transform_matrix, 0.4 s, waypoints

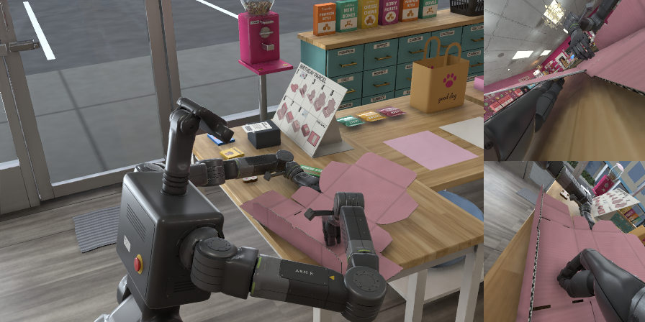R 526 -56 782, 1 1 -100, 34 94 2, 0, tips 14 47 122, 21 51 126, 5 51 125, -12 51 121, -28 53 109. L 665 203 724, 10 -56 -83, -14 81 -56, 28, tips 55 -104 74, 26 -141 98, 4 -154 102, -17 -142 101, -40 -123 85. Base. Camera -290 -1135 1738, 40 80 -45, 88 -47 -5
right matrix: -0.942 0.335 0.010 0.526 0.335 0.942 0.013 -0.056 -0.005 0.015 -1.000 0.782; gripper: 0.000; thumb: 0.014 0.047 0.122; index: 0.021 0.051 0.126; middle: 0.005 0.051 0.125; ring: -0.012 0.051 0.121; little: -0.028 0.053 0.109
left matrix: -0.986 -0.135 0.102 0.665 -0.169 0.814 -0.555 0.203 -0.008 -0.565 -0.825 0.724; gripper: 0.028; thumb: 0.055 -0.104 0.074; index: 0.026 -0.141 0.098; middle: 0.004 -0.154 0.102; ring: -0.017 -0.142 0.101; little: -0.040 -0.123 0.085
base: 0.000 0.000 0.000

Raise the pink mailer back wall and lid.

right matrix: -0.942 0.335 0.002 0.524 0.335 0.942 0.001 -0.058 -0.002 0.001 -1.000 0.772; thumb: 0.019 0.073 0.107; index: 0.019 0.032 0.117; middle: 0.005 0.043 0.121
left matrix: -0.971 -0.224 0.080 0.677 -0.231 0.815 -0.531 0.191 0.054 -0.534 -0.844 0.733; thumb: 0.054 -0.106 0.073; index: 0.026 -0.144 0.095; middle: 0.004 -0.153 0.102; ring: -0.018 -0.145 0.097
